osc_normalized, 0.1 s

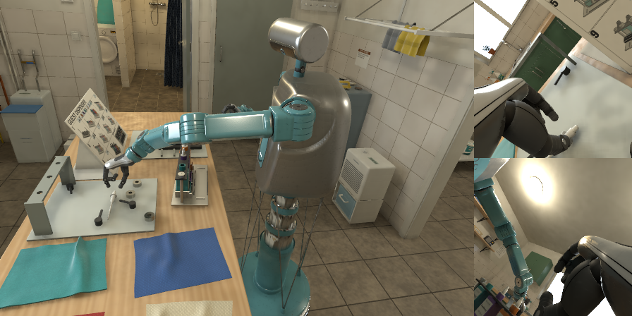R 332 -190 204, 40 84 -37, 16 33 93, 22, tips 17 21 106, 17 72 108, 6 44 74. L 674 221 61, 10 19 -98, -93 -32 -16, 16, tips 15 -25 124, 15 -68 125, 7 -44 74. Base. Camera 143 1079 740, 7 -87 -49, -99 -13 8

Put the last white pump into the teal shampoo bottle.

[0.000, 0.000, 0.000, 0.000, 0.000, 0.000, 0.54, 0.000, 0.000, 0.000, 0.000, 0.000, 0.000, 0.000, 0.000, 0.000, 0.000, 0.000, 0.000, 0.000, 0.000, 0.000, 0.68, 0.000, 0.000, 0.000, 0.000, 0.000, 0.000, 0.000, 0.000, 0.000, 0.000, 0.000, 0.000]
